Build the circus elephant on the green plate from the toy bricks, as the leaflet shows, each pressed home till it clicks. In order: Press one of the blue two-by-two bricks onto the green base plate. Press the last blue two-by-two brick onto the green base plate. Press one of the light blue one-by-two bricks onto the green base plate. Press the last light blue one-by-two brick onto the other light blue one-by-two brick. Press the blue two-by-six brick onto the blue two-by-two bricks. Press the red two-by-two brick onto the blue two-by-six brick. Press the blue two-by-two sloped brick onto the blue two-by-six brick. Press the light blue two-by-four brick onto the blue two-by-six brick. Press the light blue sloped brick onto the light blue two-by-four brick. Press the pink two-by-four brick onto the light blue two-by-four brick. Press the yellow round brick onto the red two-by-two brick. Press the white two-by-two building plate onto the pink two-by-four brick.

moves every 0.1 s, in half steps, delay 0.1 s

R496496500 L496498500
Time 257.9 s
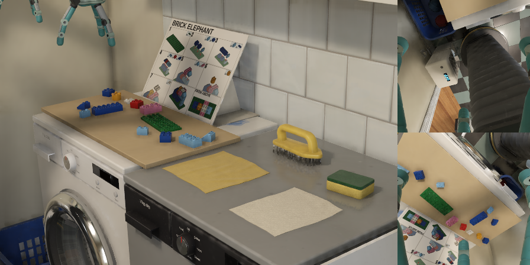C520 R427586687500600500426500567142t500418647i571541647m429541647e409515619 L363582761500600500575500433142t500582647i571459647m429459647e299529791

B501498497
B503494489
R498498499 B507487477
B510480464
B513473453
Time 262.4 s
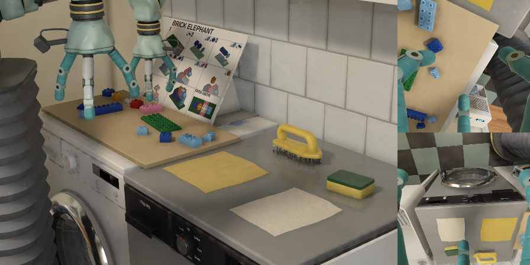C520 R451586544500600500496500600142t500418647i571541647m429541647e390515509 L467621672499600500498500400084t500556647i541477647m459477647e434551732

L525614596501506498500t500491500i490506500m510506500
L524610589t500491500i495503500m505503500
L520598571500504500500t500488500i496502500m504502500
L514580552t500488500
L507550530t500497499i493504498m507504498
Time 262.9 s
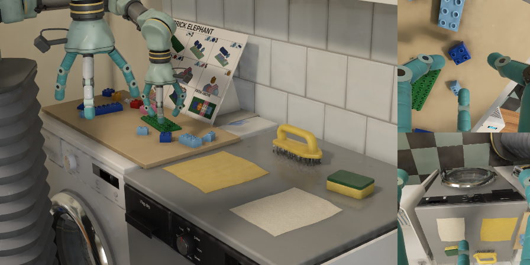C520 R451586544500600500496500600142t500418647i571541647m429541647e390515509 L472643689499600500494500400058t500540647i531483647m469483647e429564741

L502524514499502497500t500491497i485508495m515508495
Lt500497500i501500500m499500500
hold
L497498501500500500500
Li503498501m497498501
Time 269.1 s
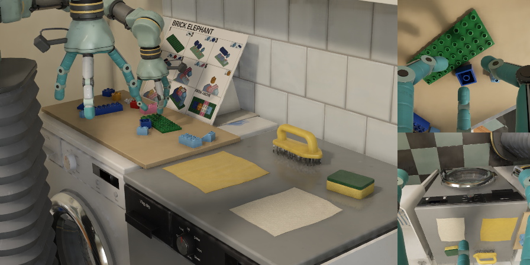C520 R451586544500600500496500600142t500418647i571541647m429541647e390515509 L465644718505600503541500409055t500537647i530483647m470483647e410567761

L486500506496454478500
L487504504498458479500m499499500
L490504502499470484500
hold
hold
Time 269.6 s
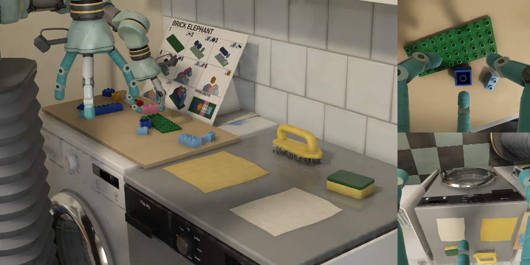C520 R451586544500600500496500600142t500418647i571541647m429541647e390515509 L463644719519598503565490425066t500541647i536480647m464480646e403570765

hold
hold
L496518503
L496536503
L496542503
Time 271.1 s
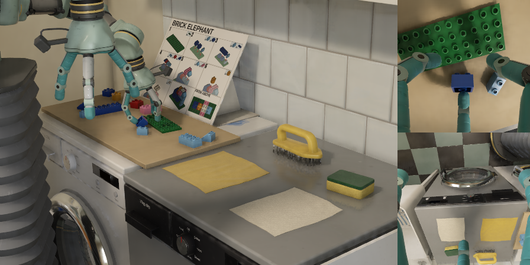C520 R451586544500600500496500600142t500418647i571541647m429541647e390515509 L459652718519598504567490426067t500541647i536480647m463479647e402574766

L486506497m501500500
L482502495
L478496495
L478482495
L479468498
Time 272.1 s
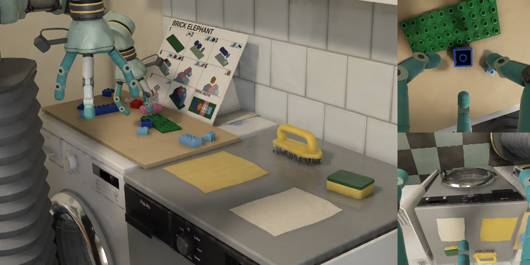C520 R451586544500600500496500600142t500418647i571541647m429541647e390515509 L453644717520598504567489426067t500541647i536480647m464479647e398571768

hold
hold
hold
L515492506500498500500
L531492509500496500500
L549498514500494500500
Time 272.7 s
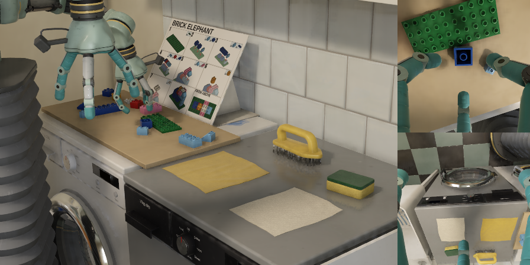C520 R451586544500600500496500600142t500418647i571541647m429541647e390515509 L454643718520598504567490427067t500541647i536480647m464479647e398570768

L553510516500494500500
L541512512
hold
L505502503
hold
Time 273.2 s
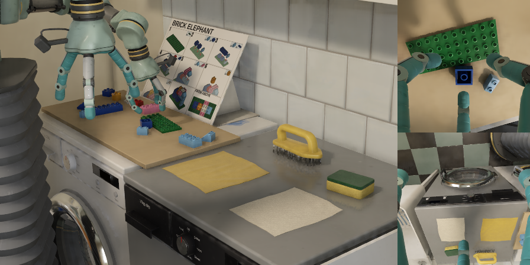C520 R451586544500600500496500600142t500418647i571541647m429541647e390515509 L462644720519598505569490429067t500541647i536480647m464479647e402571766

hold
L497518501
L498536499
L498542499e512518490
L498532499e512514490
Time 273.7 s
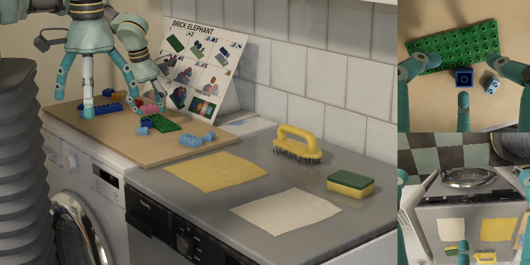C520 R451586544500600500496500600142t500418647i571541647m429541647e390515509 L463647720519598505569490429067t500541647i536480647m464479647e403572765

L498516499e507504495
hold
hold
hold
hold
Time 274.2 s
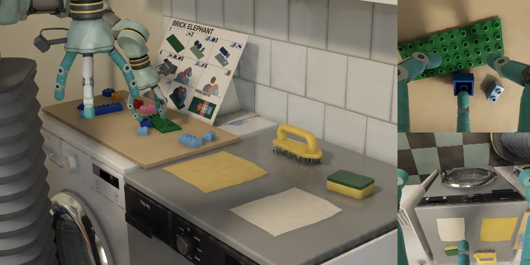C520 R451586544500600500496500600142t500418647i571541647m429541647e390515509 L463651720519598505569490429066t500541647i536480647m465479646e403573765

L496500500
L491500500501500498500m498501501
L487500500
L483502498
L482502495
L483504494m498500500
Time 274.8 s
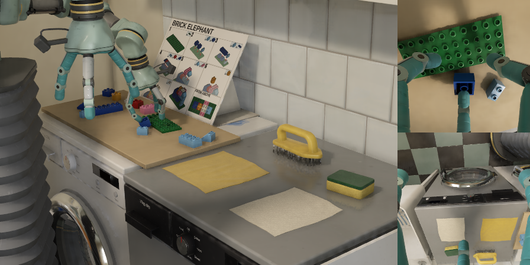C520 R451586544500600500496500600142t500418647i571541647m429541647e390515509 L461651720519598505569490429066t500541647i536480647m465480647e403573765

L485504494
L485506494m498500500
L487506495m499500500
L487506495
L488506496
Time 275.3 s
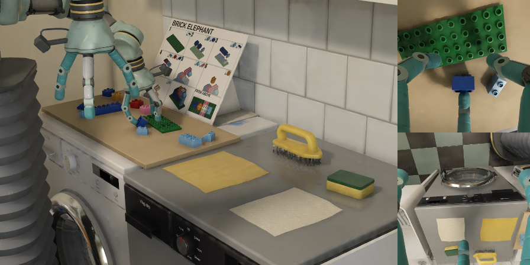C520 R451586544500600500496500600142t500418647i571541647m429541647e390515509 L459652719520598505569490429067t500541647i536480647m463480647e402574766

L488506496m501500500
hold
hold
L496498498m501500500
hold
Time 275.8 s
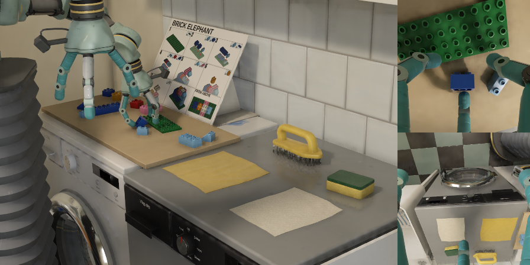C520 R451586544500600500496500600142t500418647i571541647m429541647e390515509 L457654718520598505569490429067t500541647i536480647m463480647e402575766

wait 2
L493486501
L490474502
L495458504
L506450505
L527456509
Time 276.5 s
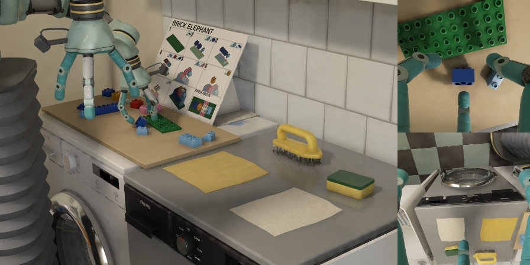C520 R451586544500600500496500600142t500418647i571541647m429541647e390515509 L456650718520598505569490429066t500541647i536480647m464479647e401573766

L542468510
L547484513
L544496511
L531504509
L516510504
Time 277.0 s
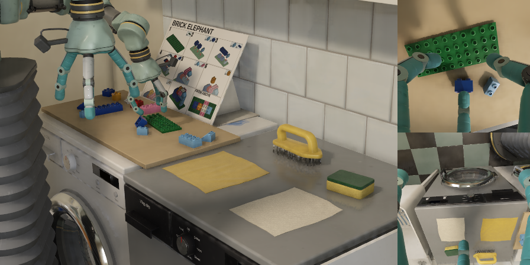C520 R451586544500600500496500600142t500418647i571541647m429541647e390515509 L464646720520598505569490429066t500541647i536480647m464479647e403571765

L502510501
L492508498
L483506498
L477504497
L475502496
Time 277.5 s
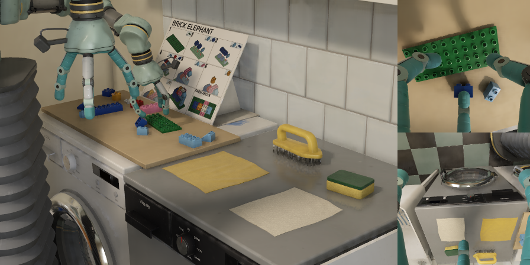C520 R451586544500600500496500600142t500418647i571541647m429541647e390515509 L464648720520598505569490429066t500541647i536480647m464479647e404572764

L474500493
L475496492
L475494492
L478486495
L483478498
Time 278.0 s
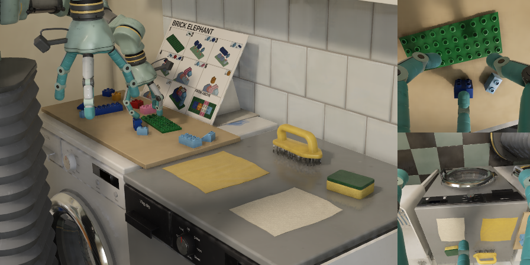C520 R451586544500600500496500600142t500418647i571541647m429541647e390515509 L460648719520598505569490429066t500541647i536480647m464479647e402572766

L487468500
L491464500
L494472499
hold
hold
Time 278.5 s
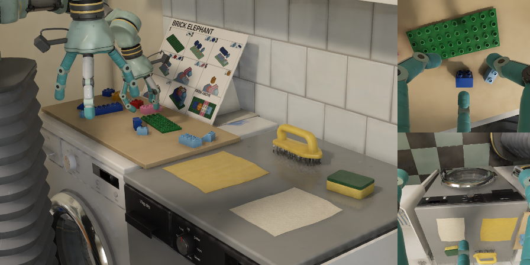C520 R451586544500600500496500600142t500418647i571541647m429541647e390515509 L458642719520598505569490429066t500541647i536480647m464479647e400570767

L497496501
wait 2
L498518499
L499536497500498500500
L499542497
L499530497
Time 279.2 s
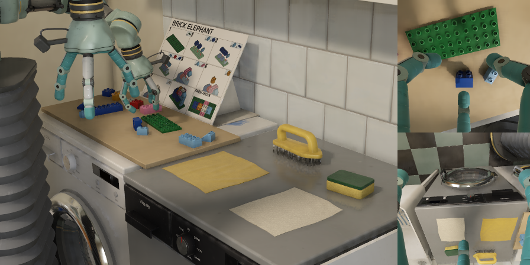C520 R451586544500600500496500600142t500418647i571541647m429541647e390515509 L458644719520598505569490429066t500541647i536480647m464479647e401570767

L494514499
L488504496
L484502496
L480502494
L480502494m497499501
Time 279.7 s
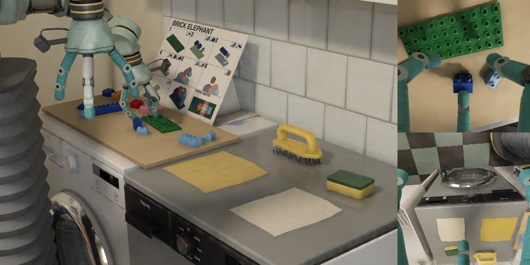C520 R451586544500600500496500600142t500418647i571541647m429541647e390515509 L457648718520598505570490429065t500541647i536480647m466480646e401572766

L478504495
L479506496m496499501
L479508496
L481508497
L481506497
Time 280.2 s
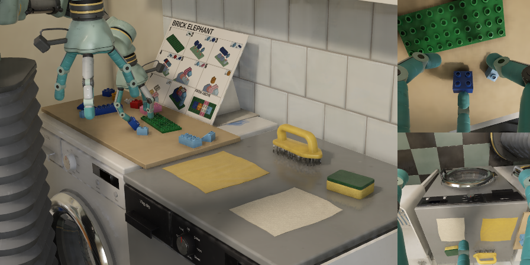C520 R451586544500600500496500600142t500418647i571541647m429541647e390515509 L453649717519598505570490429067t500541647i536480647m463478647e400573767

L479502496
L478496495
L475484496m501501500
L477470497
L483450498m502500500
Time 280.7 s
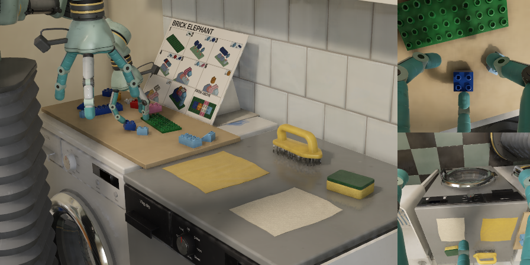C520 R451586544500600500496500600142t500418647i571541647m429541647e390515509 L450650716520598505570490429067t500541647i536480647m463479647e398573768

L490436497e498466504
L495446497
hold
hold
hold
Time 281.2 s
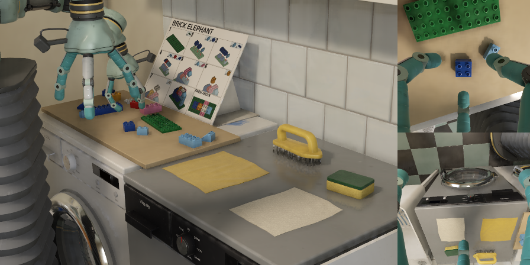C520 R451586544500600500496500600142t500418647i571541647m429541647e390515509 L448640716520598505570490429066t500541647i536480647m464479647e397569769

hold
L496500500499516506500t500495500i496502500m504503500
L493504501498532513500t500494500m505503500
L491510500498546517500t500494500i495502500m505503500
L489514499497550519500t500497499i497502499m503502499
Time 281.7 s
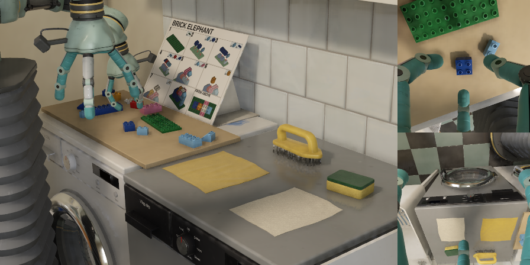C520 R451586544500600500496500600142t500418647i571541647m429541647e390515509 L447641716516599503563492423058t500536647i533481647m468481647e397568769

L490514497499552520500t500491498i489507497m511507497
L488516496499550520500t500497499i497502499m504502499
L488520496502546519500t500501501i501500501m499499501
L487524498502538514500t500504501
L489520499502526510500
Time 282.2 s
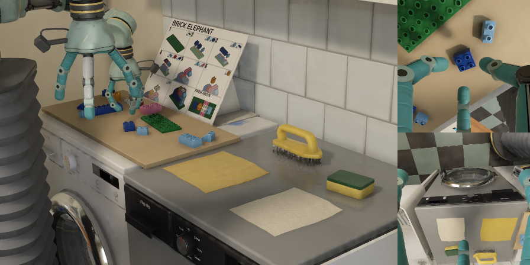C520 R451586544500600500496500600142t500418647i571541647m429541647e390515509 L445645715503600499535498406048t500532646i528484646m473484646e399568768

L493512501i501499500
hold
hold
hold
L497522501
L498544504
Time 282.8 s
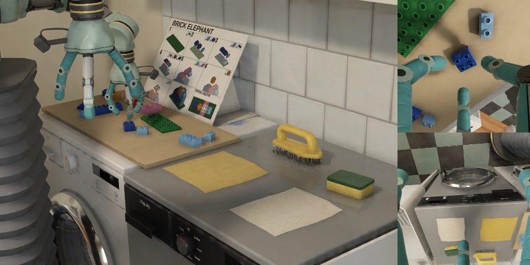C520 R451586544500600500496500600142t500418647i571541647m429541647e390515509 L444647715500600500527500404052t500534647i529483646m471483647e400568767

L496554503
L495548502
L496528500
L496514500
hold
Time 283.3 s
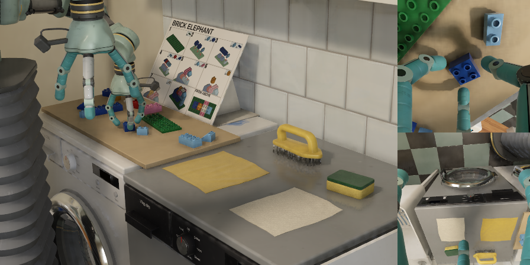C520 R451586544500600500496500600142t500418647i571541647m429541647e390515509 L444656715500600500527500404052t500534647i529483646m471483647e401573766

hold
hold
Lt500496500i497502500m504503500
Lt500488500i490506500m511507500
Lt500488500
Lt500498499i497501499m504502498
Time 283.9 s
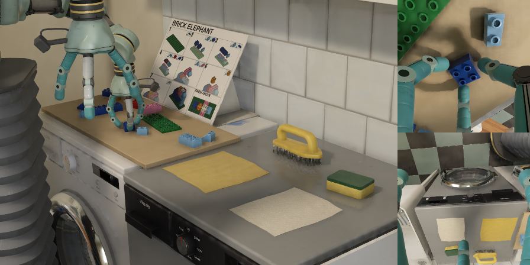C520 R451586544500600500496500600142t500418647i571541647m429541647e390515509 L444656715500600500527500404038t500526647i524486647m477487647e401573766

Lt500492496i488506495m512507494
Lt500483492i478512488m522512487
Lt500478489i472516483m528515483
Lt500483491i472514483
Lt500484492m528512484
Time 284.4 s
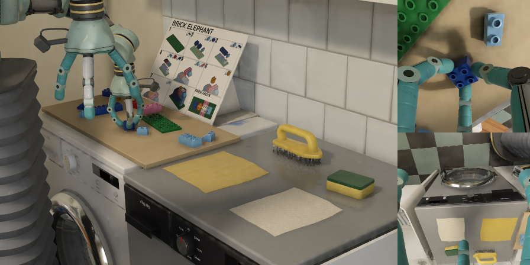C520 R451586544500600500496500600142t500418647i571541647m429541647e390515509 L444656715500600500527500404027t500519644i521489645m480491645e401573766

hold
Lm528511484
Li472513484
hold
L498490499
L498478499
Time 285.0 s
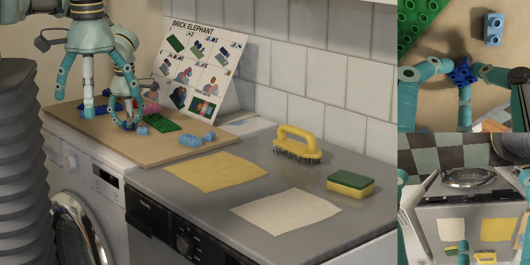C520 R451586544500600500496500600142t500418647i571541647m429541647e390515509 L444656715500600500527500404027t500519644i522489645m480491645e401573766

L505462507501498498500t500485493i471512483m528510484
L520448522503494499500
L540448545504486500500
L562458568504480502500
L571478581505476503500
